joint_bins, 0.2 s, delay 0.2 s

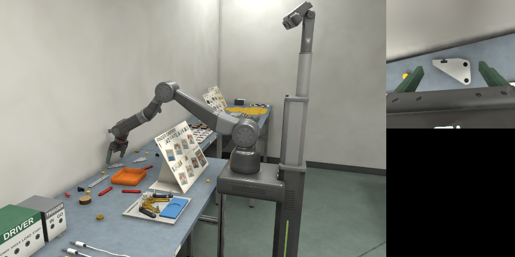R joints -1 72 47 -6 39 14, 835 -66 54, 38 -6 -92, -15 -99 0, 110. Torso joints 534. Base. Camera -126 1334 644, 31 -92 -24, -95 -32 0

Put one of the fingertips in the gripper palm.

128 129 126 128 130 130 255 128 128 128 128
